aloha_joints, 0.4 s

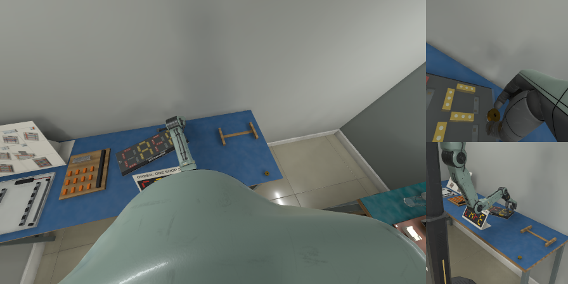R joints -6 19 84 -11 -67 18, 712 53 53, 1 0 -100, 98 -18 1, 16, tips 19 33 149, 21 81 150, 8 54 84, -14 50 75. Torso joints 698. Base. Camera 95 -18 863, 50 -14 -86, -26 -96 0
[-0.110, 0.334, 1.467, -0.188, -1.177, 0.309, 0.14, 0.019, 0.033, 0.149, 0.021, 0.081, 0.150, 0.008, 0.054, 0.084, -0.014, 0.050, 0.075, 0.698, 0.000, 0.000, 0.000]

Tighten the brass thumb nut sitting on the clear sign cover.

[-0.110, 0.334, 1.467, -0.189, -1.178, 0.310, 0.02, 0.001, 0.043, 0.148, 0.039, 0.072, 0.149, 0.008, 0.054, 0.083, -0.014, 0.050, 0.074, 0.698, 0.000, 0.000, 0.000]
